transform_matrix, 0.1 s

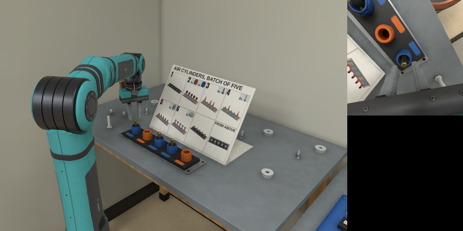R 323 434 94, 0 0 -100, -100 0 0, 28. Base. Camera 12 -708 664, 35 83 -43, 92 -39 1
matrix: 0.002 -1.000 -0.002 0.323 -1.000 -0.002 -0.001 0.434 0.001 0.002 -1.000 0.094; gripper: 0.028
base: 0.000 0.000 0.000

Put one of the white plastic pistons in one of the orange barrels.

matrix: 0.002 -1.000 -0.003 0.301 -1.000 -0.002 -0.001 0.459 0.001 0.003 -1.000 0.100
